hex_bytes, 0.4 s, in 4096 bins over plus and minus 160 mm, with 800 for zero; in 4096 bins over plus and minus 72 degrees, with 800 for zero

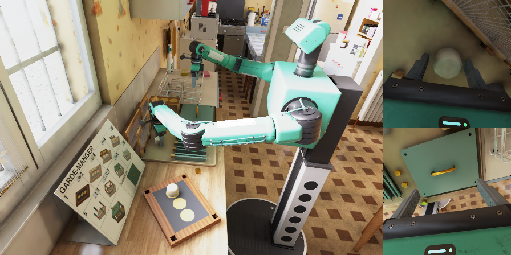R 47 587 1373, 0 100 0, 17 0 99, 110. L -149 809 1059, 1 100 0, -42 0 91, 68. Base. Camera 837, 2 56 83, 100 -4 0

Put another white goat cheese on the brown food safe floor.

8008008008008008000008028068018008008006D2800800800
